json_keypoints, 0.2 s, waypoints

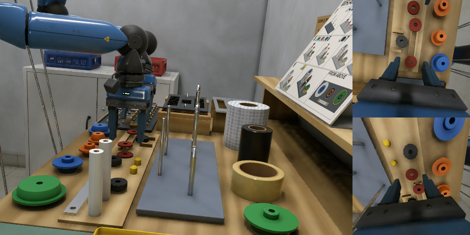R 373 -94 58, 0 0 -100, -100 5 0, 58. L 360 81 65, -1 -37 -93, -100 5 -1, 58. Base. Camera 525 -860 303, -5 97 -24, 99 7 8
{"right": {"points": [373.1, -93.4, 177.7, 412.0, -95.7, 57.6, 334.1, -91.9, 57.7]}, "left": {"points": [361.9, 124.8, 176.1, 321.4, 82.6, 64.3, 399.3, 78.7, 64.8]}, "base": [0.0, 0.0, 0.000]}

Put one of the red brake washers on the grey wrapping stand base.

{"right": {"points": [372.2, -93.9, 173.7, 412.0, -94.0, 53.9, 334.0, -93.6, 53.4]}, "left": {"points": [361.5, 126.0, 171.2, 322.5, 80.7, 60.0, 400.5, 80.2, 60.2]}, "base": [-0.2, -0.2, 0.000]}
